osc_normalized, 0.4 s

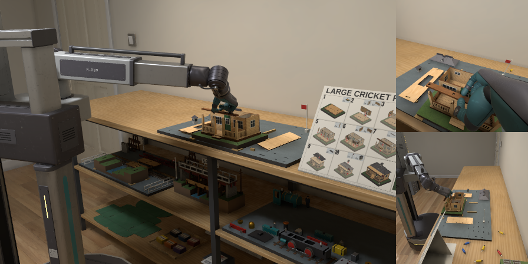R 336 -574 135, 19 48 -86, 92 -38 0, 0, tips 18 36 104, 19 58 104, 7 33 74, -8 29 67, -17 31 59. Base. Camera -1271 -1240 550, 87 41 -27, 41 -91 -5

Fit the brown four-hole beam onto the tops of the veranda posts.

[-0.007, -0.002, -0.023, 0.006, 0.003, 0.008, 1.00, -0.001, -0.007, 0.002, -0.005, 0.011, 0.011, 0.001, 0.000, 0.022, 0.003, 0.000, 0.020, -0.004, -0.001, 0.022, 0.000, 0.000, 0.000]
